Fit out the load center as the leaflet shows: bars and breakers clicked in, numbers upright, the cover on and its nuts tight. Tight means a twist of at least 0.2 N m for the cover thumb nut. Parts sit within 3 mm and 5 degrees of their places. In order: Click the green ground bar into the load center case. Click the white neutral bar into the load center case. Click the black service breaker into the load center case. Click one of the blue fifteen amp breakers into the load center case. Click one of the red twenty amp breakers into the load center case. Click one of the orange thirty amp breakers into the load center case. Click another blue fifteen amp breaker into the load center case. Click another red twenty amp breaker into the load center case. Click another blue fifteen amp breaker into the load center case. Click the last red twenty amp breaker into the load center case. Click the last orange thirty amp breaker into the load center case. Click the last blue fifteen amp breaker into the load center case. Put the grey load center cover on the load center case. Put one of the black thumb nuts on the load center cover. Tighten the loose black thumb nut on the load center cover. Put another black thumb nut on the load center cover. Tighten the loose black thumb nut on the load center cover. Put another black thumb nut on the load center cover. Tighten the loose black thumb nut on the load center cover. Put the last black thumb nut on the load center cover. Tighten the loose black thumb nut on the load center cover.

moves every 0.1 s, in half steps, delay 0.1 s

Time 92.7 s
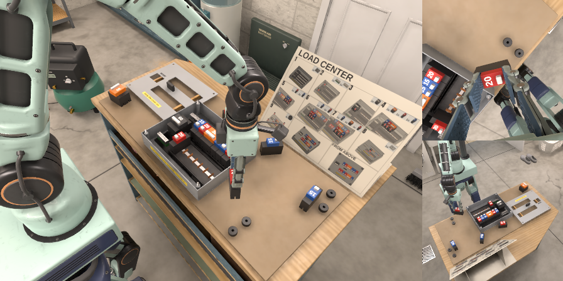C549 R515648355501600499499499400037e453518337

R437498580502544501500
R439500581500544500500
R437500580499546502500
R436500582502546501500
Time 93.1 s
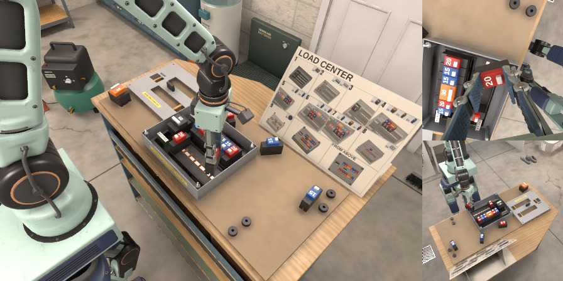C549 R499648376501600499462500408037e445517344

R438500583502546501500
R439500581502546501500
R444506572500538500500
R452516561500530500500
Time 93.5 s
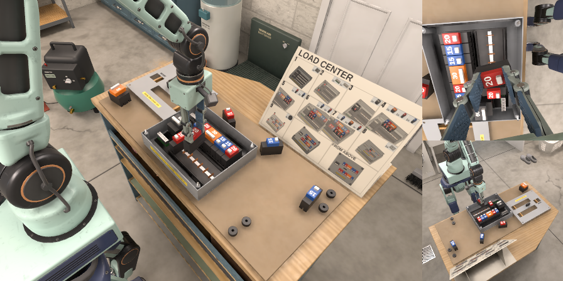C549 R487648392500600500435500424037e441517349

R469528540502518501500
R486534520502508501500
R496522504
hold
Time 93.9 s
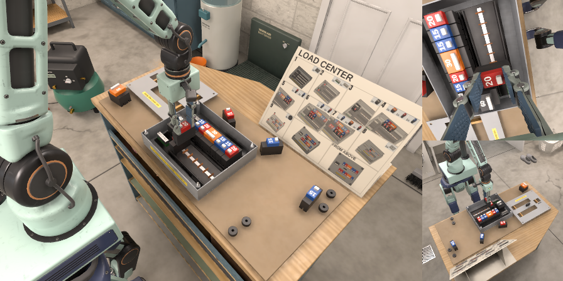C549 R479655401500600500425500434037e441520356

hold
hold
R500514500
R498530499
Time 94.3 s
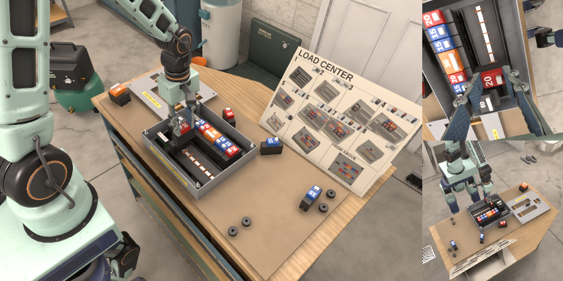C549 R479655401500600500425500434037e441520356

R498542499503500499500
R500546500
R498546499
R498538504
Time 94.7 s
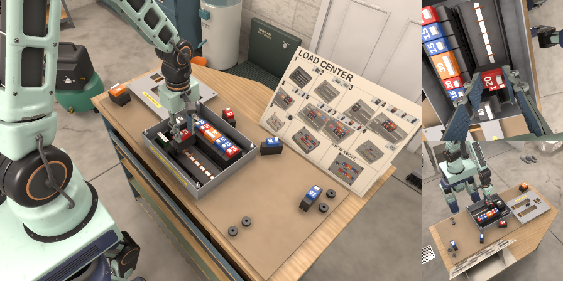C549 R479665401500600501425501434037e446524363

R499530502
R500524500
R500522500
R500518500
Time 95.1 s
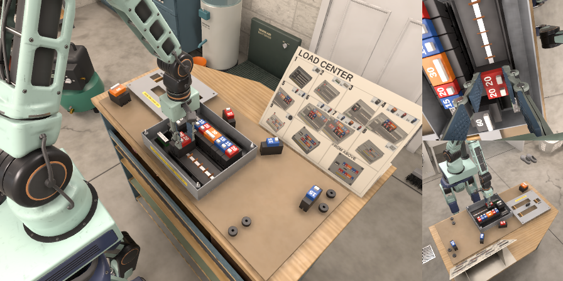C549 R479671402500600501425501434037e448527366

R501516498
hold
hold
R501506498
R503498499e504498491
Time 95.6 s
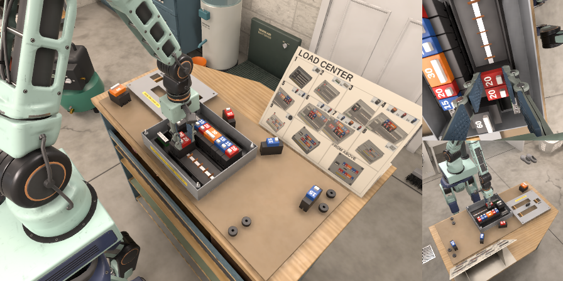C549 R479671402501600501425501434037e448527366

R503496499
hold
hold
R502500501
R502504501500500500515
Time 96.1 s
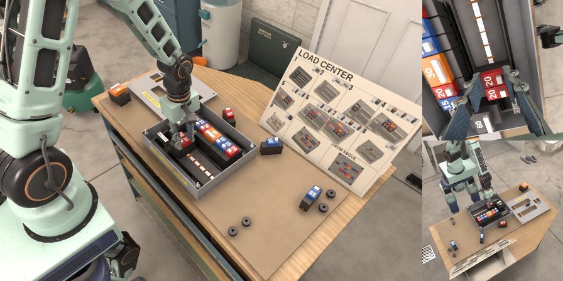C549 R479671402501600501425501434037e449527365

R502504501500500500512
hold
hold
hold
